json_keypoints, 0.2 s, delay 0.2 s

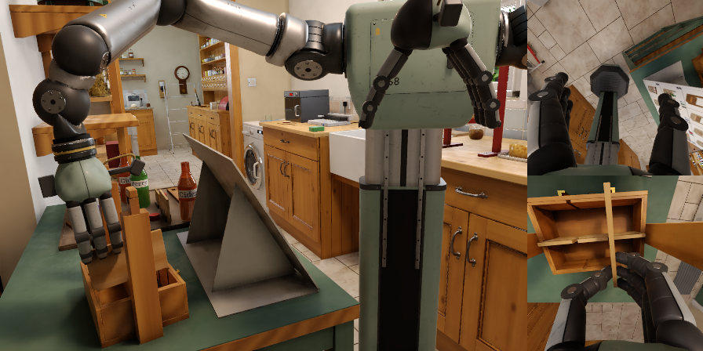R 532 -528 982, 1 12 -99, 71 70 9, 0, tips 0 -10 144, 23 7 146, 0 7 146, -23 7 146. L 484 -42 1176, 0 0 -100, 0 -100 0, 126, tips 0 76 145, 23 -74 147, 0 -74 147, -23 -74 147. Base. Camera 1036 -131 1227, -95 -23 -23, -22 97 -5
{"right": {"points": [531.6, -542.2, 1101.4, 525.3, -535.2, 981.3, 539.6, -521.3, 983.1], "thumb": [0.0, -10.5, 143.9], "index": [23.0, 7.2, 145.7], "middle": [0.0, 6.6, 146.4], "ring": [-23.0, 6.7, 146.0]}, "left": {"points": [484.2, -41.8, 1295.6, 484.0, -114.7, 1175.5, 484.0, 31.4, 1175.7], "thumb": [0.0, 75.8, 144.9], "index": [23.0, -74.1, 146.5], "middle": [0.0, -74.1, 146.5], "ring": [-23.0, -74.1, 146.5]}, "base": [0.0, 0.0, 0.000]}

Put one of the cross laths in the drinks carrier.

{"right": {"points": [521.4, -532.4, 1095.4, 521.7, -531.6, 975.0, 535.9, -517.6, 976.8], "thumb": [0.0, 17.3, 127.0], "index": [23.0, -7.3, 139.0], "middle": [0.0, -13.3, 135.6], "ring": [-23.0, -8.6, 137.9]}, "left": {"points": [483.8, -41.5, 1295.7, 483.7, -114.5, 1175.7, 483.7, 31.6, 1175.8]}, "base": [0.1, 0.0, 0.000]}
